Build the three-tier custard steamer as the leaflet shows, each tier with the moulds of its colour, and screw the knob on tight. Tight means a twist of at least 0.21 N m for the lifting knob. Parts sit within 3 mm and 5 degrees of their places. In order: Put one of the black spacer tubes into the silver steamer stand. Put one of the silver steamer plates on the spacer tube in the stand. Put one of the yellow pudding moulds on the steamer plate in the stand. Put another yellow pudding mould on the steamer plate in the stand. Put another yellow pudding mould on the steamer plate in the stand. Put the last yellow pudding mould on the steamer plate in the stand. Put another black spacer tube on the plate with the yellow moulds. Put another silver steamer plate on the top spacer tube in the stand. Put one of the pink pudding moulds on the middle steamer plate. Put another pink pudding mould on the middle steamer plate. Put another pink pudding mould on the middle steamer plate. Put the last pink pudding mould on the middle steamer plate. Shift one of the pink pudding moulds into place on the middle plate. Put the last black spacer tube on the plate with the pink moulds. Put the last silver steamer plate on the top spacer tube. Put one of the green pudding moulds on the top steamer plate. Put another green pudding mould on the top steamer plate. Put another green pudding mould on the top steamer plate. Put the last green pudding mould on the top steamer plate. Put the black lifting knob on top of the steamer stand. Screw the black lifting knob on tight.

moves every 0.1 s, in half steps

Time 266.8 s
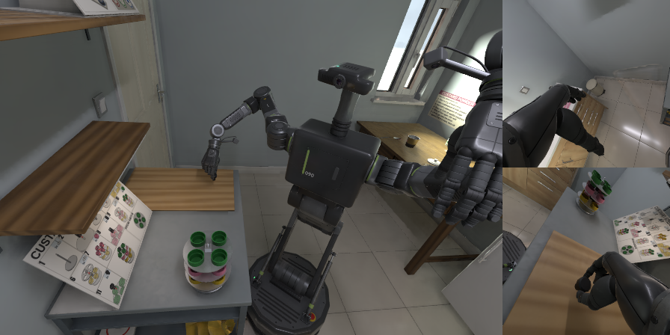C534 R467673484500600501483501401015t515525624i515567625m507544568r490540561l479540555e523588547 L579550320500600499556500583096t515512623i521394624m504394625r487393622l472396602e644560338

R511464385500504500500m500500497r500500497l500500498
R510464383500504500500
R510464383500506500500
R511464385498506501500m500500497r500501498l500501498
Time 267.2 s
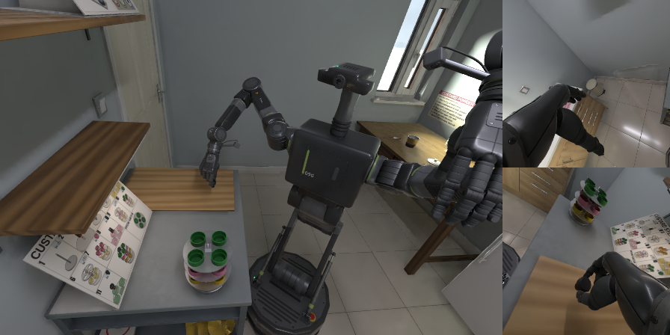C534 R469666461500600502480502402015t515525624i515567625m507544566r490540558l479540553e507577540 L579550320500600499556500583096t515512623i521394624m504394625r487393622l472396602e644560338

R514464382497506500500
R514464382497506500500
R514464379499506498500m500501499r499502499l500501499
R511464382499508498500
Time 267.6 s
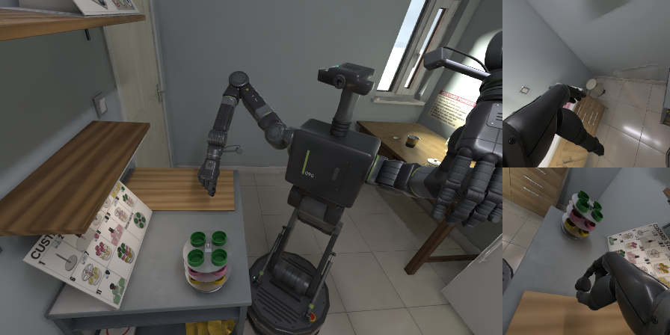C534 R472659438500600501477501403015t515525624i515567625m507544563r490541557l479541551e490572527 L579550319500600499556500583096t515512623i521394624m504394625r487393622l472396602e644560338

R508464384498508501500
R509464386498508501500
R510462383498506501500
R510462383498506501500
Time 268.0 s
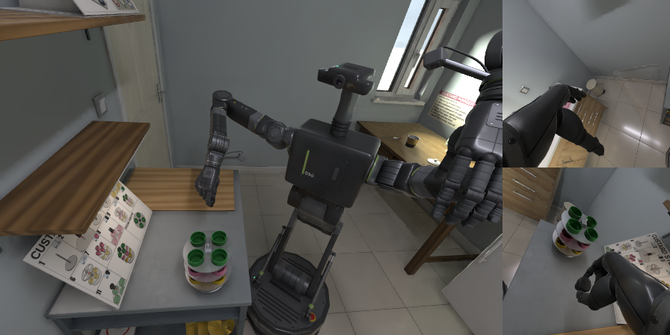C534 R474653418500600501473501404015t515525624i515567625m507545563r490542556l478541551e471594515 L579550320500600499556500583096t515512623i521394624m504394625r487393622l472396602e644560338

R511464385498506501500e429662364
R513464383500506500500e447636342
R514462385501506502500
R515462384
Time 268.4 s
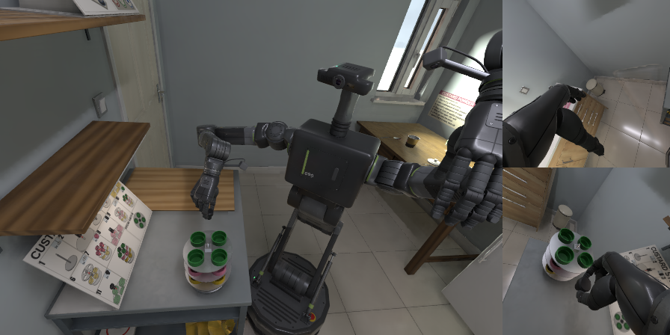C534 R476645392500600500468500405015t515525624i515567625m507545563r490542556l478541551e459622485 L578550319500600500556500583096t515512623i521394624m504394625r487393622l472396602e644560338

R517464385501504502500
R515468392
R510476406498502501500
R508490431498502501500
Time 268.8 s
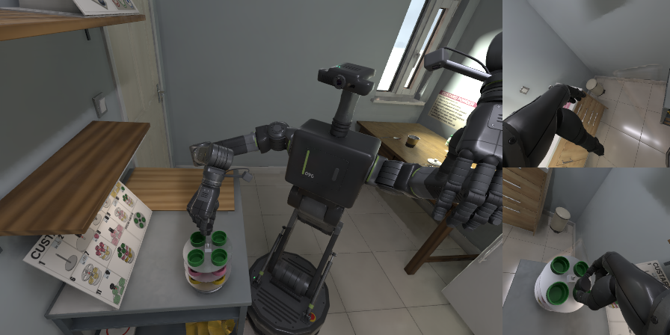C534 R478639370500600501466501406015t515525624i515567625m507545563r490542556l478541551e460627457 L579550319500600500556500583096t515512623i521394624m504394625r487393622l472396602e644560338

R506506466
R504512492
hold
hold
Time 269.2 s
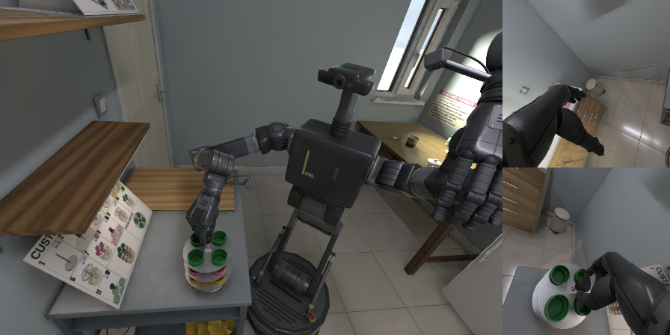C534 R479641365500600501465501406015t515525624i515567625m507545563r490542556l478541551e461628453 L579550319500600500556500583096t515512623i521394624m504394625r487393622l472396602e644560338

R500498503
hold
hold
R501498502
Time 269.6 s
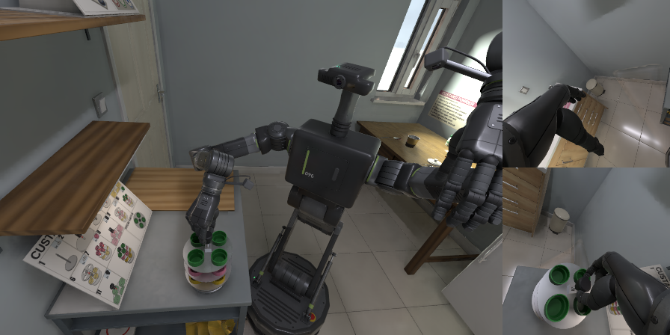C534 R479641365500600501465501406015t515525624i515567625m507545563r490542556l478541551e461628453 L579550319500600500556500583096t515512623i521394624m504394625r487393622l472396602e644560338

R503498503
R502498506
hold
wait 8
R501500502
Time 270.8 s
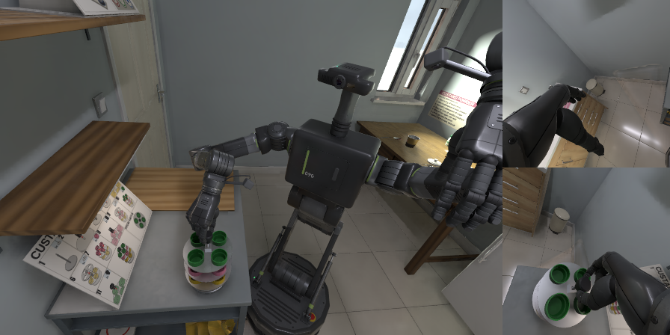C534 R479641365500600501465501406015t515525624i515567625m507545563r490542556l478541551e461628453 L579550319500600500556500583096t515512623i521394624m504394625r487393622l472396602e644560338

R501502502
R501506502
R501508502
R501510502
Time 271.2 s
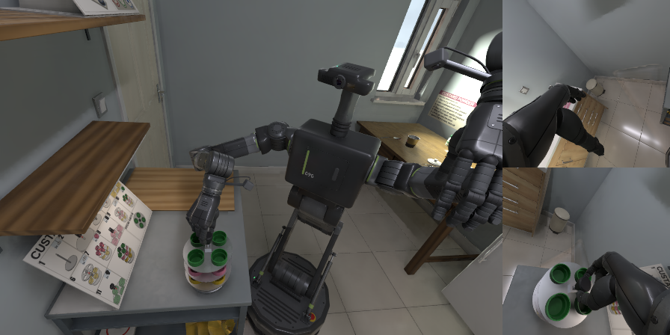C534 R479642365500600501465501406015t515525624i515567625m507545563r490542556l478541551e461628454 L579550319500600500556500583096t515512623i521394624m504394625r487393622l472396602e644560338

R501510502
R501510502
R501510502
R501510502
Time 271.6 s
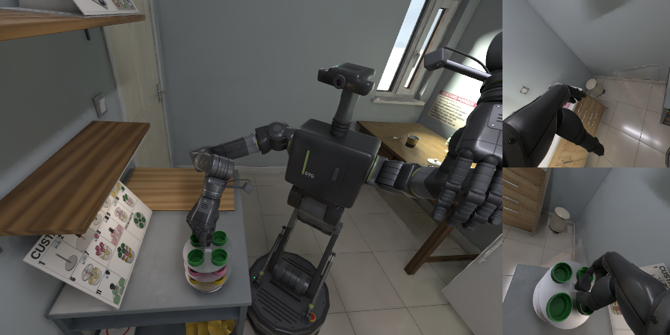C534 R479645365500600501465501406015t515525624i515567625m507545563r490542556l478541551e461629455 L579550319500600500556500583096t515512623i521394624m504394625r487393622l472396602e644560338

R503508503
hold
R500500503
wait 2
Rt501506499i501494499m500500501r500500501l500500501
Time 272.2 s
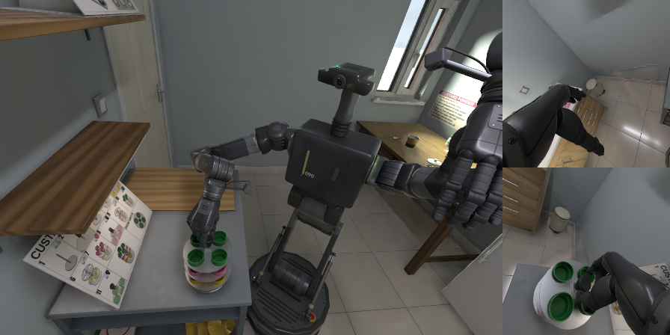C534 R479646365500600501465501406015t516525624i515567625m507545563r490542556l478541551e461630455 L579550319500600500556500583096t515512623i521394624m504394625r487393622l472396602e644560338

Rt500497500i500503500m500500502r500499502
Rt499495500i501505500m500500503l500499502
Rt493497500i506503500r500499502l501499502
Rt487501500i513499500m500500502r500500502
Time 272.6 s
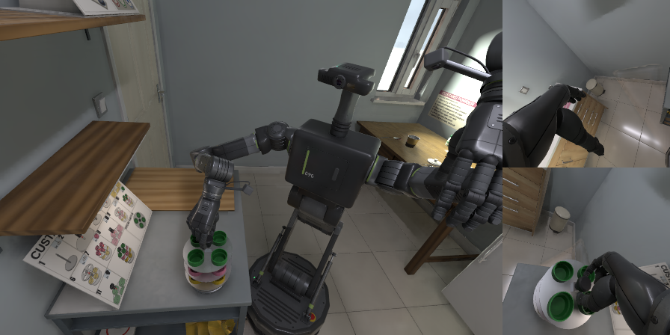C534 R479646366500600501465501406021t514522624i517571625m507545565r490541558l478541553e461630455 L579550319500600500556500583096t515512623i521394624m504394625r487393622l472396602e644560338

Rt483506500i516494500m500500502r500500502l501500502
Rt487509500i512492500r500500502
Rt495509500i504491499m500500502
Rt504510500i497490499l500500501
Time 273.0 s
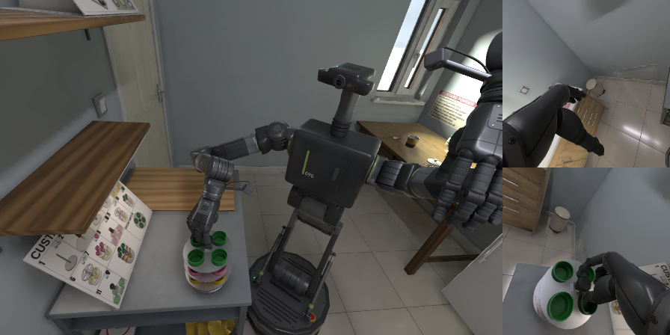C534 R479646366500600501465501406007t497531624i533561625m507545568r490541561l479541555e461630455 L579550319500600500556500583096t515512623i521394624m504394625r487393622l472396602e644560338

Rt508511499i493489497r500500501
Rt509506500i494492498
Rt508504500
Rt509503500i494494498m500500501
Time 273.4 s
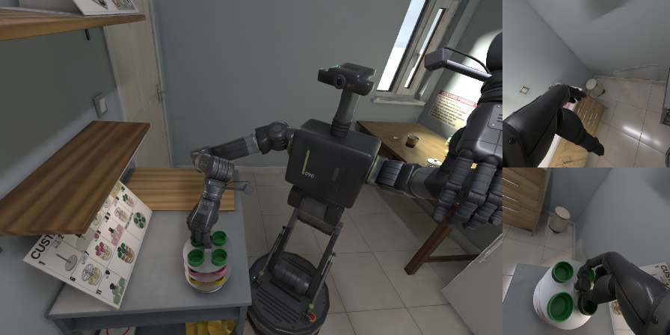C534 R479646365500600501465501406005t501533624i530561625m507545568r490541562l478540556e461630455 L579550319500600500556500583096t515512623i521394624m504394625r487393622l472396602e644560338

Rt510504499i493494497
Rt512504498i492494497
Rt512505498i491493497
Rt512507498i492492497r500500501
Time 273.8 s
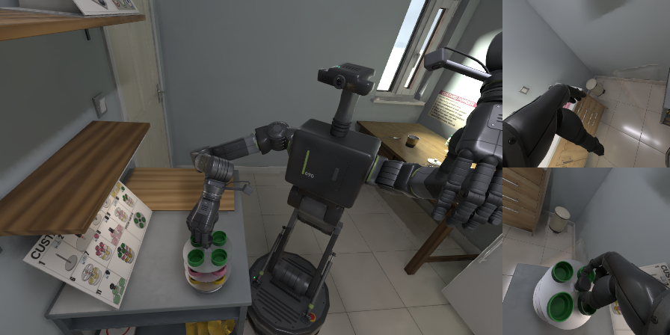C534 R479646365500600501465501406013t509527624i521565626m507545569r490541562l478540556e461630455 L579550319500600500556500583096t515512623i521394624m504394625r487393622l472396602e644560338

Rt511509498i493491497
Rt509510497
Rt505500500i497501500
Rt503497500i499503500l500500501
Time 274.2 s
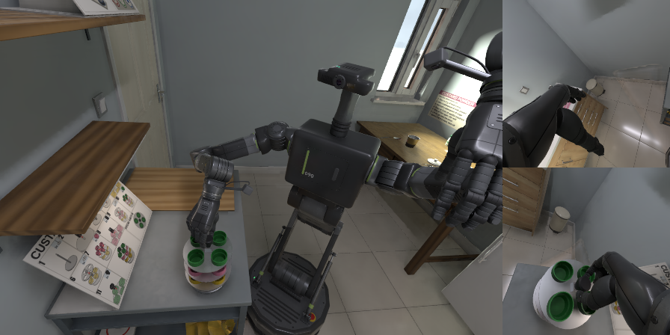C534 R479646366500600501465501406015t516525624i515567625m507545569r490541562l478540556e461630455 L579550319500600500556500583096t515512623i521394624m504394625r487393622l472396602e644560338

Rt502495500i499504500
Rt497496500i503503500
Rt489500500i510500500
Rt482505500i516495500l501500500
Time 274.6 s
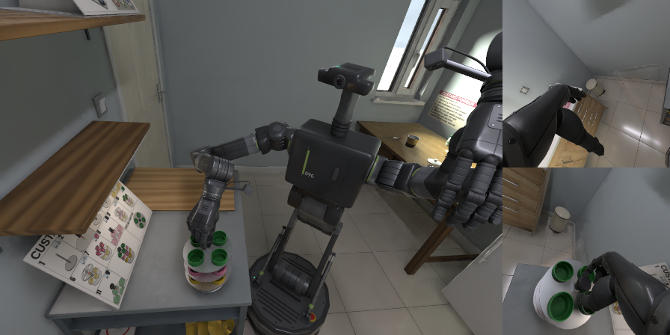C534 R479646366500600501465501406021t510521625i521570626m507545569r490541562l478540557e461630455 L579550319500600500556500583096t515512623i521394624m504394625r487393622l472396602e644560338

Rt483509500i516492500
Rt491509499i509492499
Rt501510499i500491498
Rt507511499i494489498
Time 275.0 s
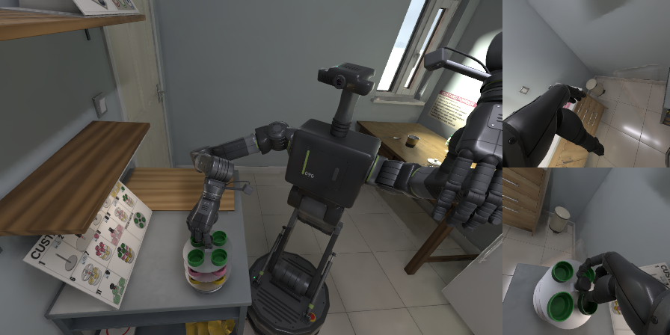C534 R479646366500600501465501406005t499533624i532560625m507545569r490541563l479540556e461630455 L579550319500600500556500583096t515512623i521394624m504394625r487393622l472396602e644560338

Rt508509499i493490498
Rt508504500i495493498
Rt509503500i494494498
Rt510503499i493494497
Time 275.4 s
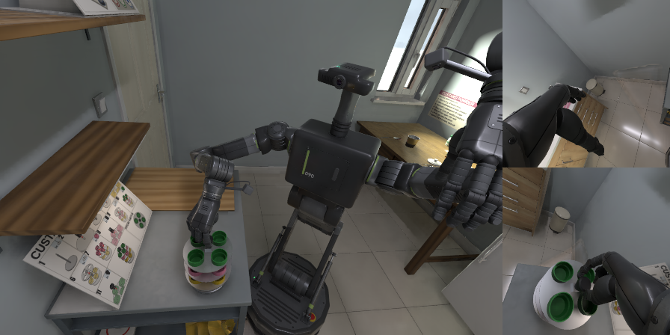C534 R479646365500600501465501406006t502532624i529561625m507545569r490541563l479540556e461630455 L579550319500600500556500583096t515512623i521394624m504394625r487393622l472396602e644560338

Rt511504499i492495497
Rt512505498i492494497
Rt512506498i492493497
Rt512508498i493492498
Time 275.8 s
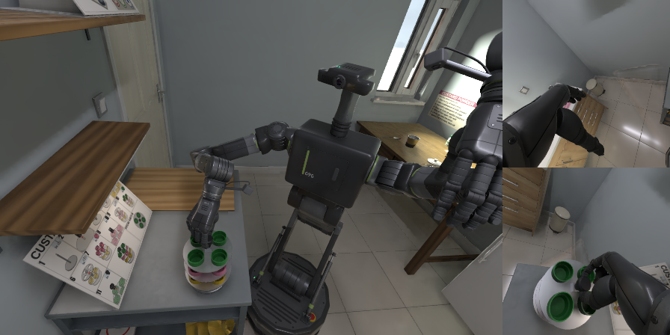C534 R479646365500600501465501406013t509527624i521566625m507545569r490541563l479540556e461630455 L579550319500600500556500583096t515512623i521394624m504394625r487393622l472396602e644560338

Rt510509498i495491498
Rt508510498
Rt503498500i498502500
R503498500t502495500i499504500
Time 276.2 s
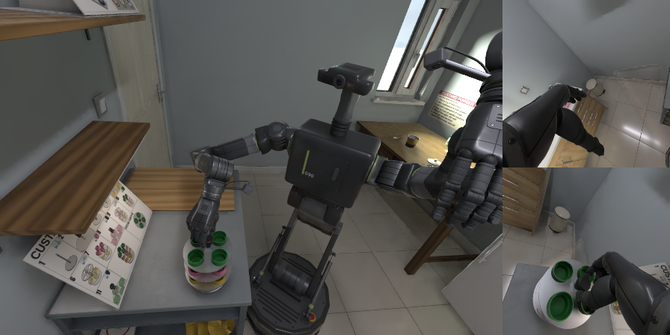C534 R479646366500600501465501406017t516525625i515568626m507545569r490541563l479540556e461630455 L579550319500600500556500583096t515512623i521394624m504394625r487393622l472396602e644560338

Rt499495500i500504500
Rt493498500i507502500
Rt485503500i514497500
Rt482507499i517493499
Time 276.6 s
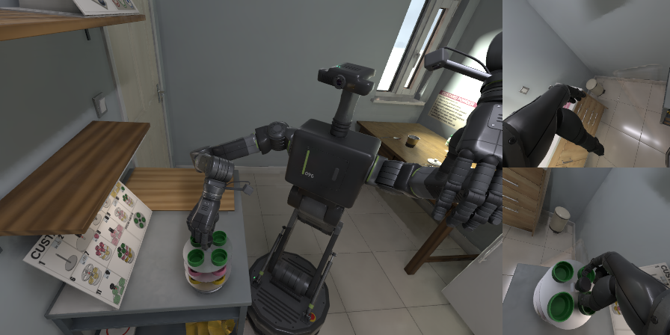C534 R479646365500600501465501406019t506523625i525569626m507545569r490541563l479540556e461630455 L579550319500600500556500583096t515512623i521394624m504394625r487393622l472396602e644560338

Rt487509499i512491499
Rt496509500i503491499
Rt505510500i496490499
Rt508511500i493490498
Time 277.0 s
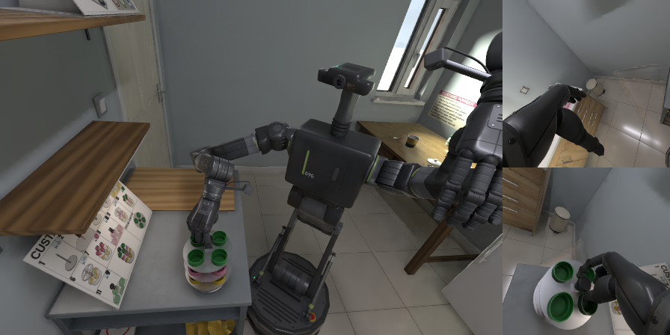C534 R479646365500600501465501406003t500534624i531560625m507545569r490541563l479540556e461630455 L579550319500600500556500583096t515512623i521394624m504394625r487393622l472396602e644560338

Rt509506500i495493498
Rt508504500i495494498
Rt509503499i494494497
Rt510504499i493495497
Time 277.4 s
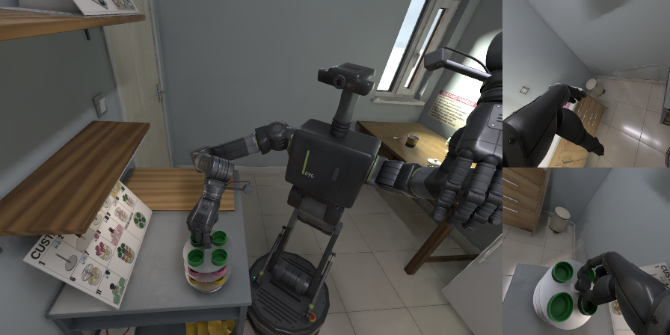C534 R479646365500600501465501406007t503531624i528562625m507545569r490541563l479540556e461630455 L579550319500600500556500583096t515512623i521394624m504394625r487393622l472396602e644560338

Rt511504498i492494497
Rt512506498i492494497
Rt512507498i492493498
Rt511509498i494491498
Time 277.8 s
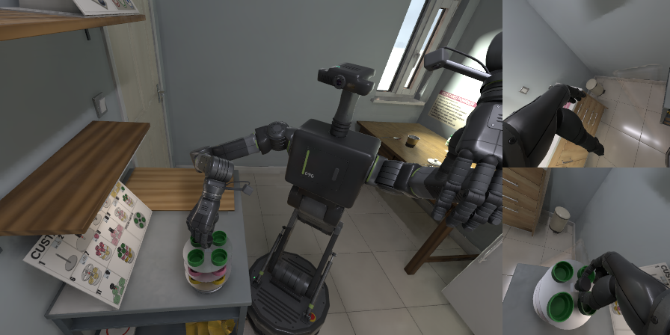C534 R479646365500600501465501406014t510526625i520566625m507545569r490541563l479540556e461630455 L579550319500600500556500583096t515512623i521394624m504394625r487393622l472396602e644560338

Rt509510498
Rt505499500i498501500
Rt503496499i499504499
Rt502496499i499504499
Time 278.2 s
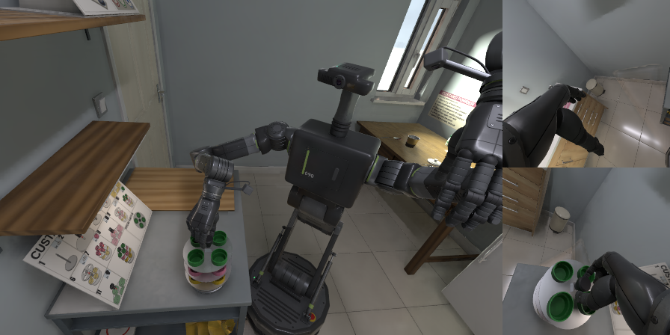C534 R479646366500600501465501406019t517523624i515569625m507545569r490541563l479540556e461630455 L579550319500600500556500583096t515512623i521394624m504394625r487393622l472396602e644560338

Rt495497500i503503500
Rt487501500i511499500
Rt482506500i517494500
Rt484509500i515492500
